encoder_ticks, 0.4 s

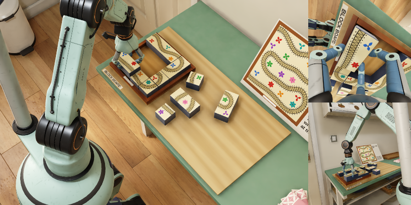R joints -32 29 110 -7 35 37, 372 246 75, -2 0 -100, 100 -1 -2, 54, tips 0 -47 146, 21 20 144, -23 20 144. Torso joints 265. Base. Camera -105 -651 1345, 28 45 -85, 78 -62 -7
1688,2374,3301,1972,2451,2473,54,0,-47,146,21,20,144,-23,20,144,265,0,0,2048

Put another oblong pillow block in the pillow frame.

1690,2386,3298,1979,2444,2465,40,0,-26,142,14,8,140,-17,9,141,265,0,0,2048
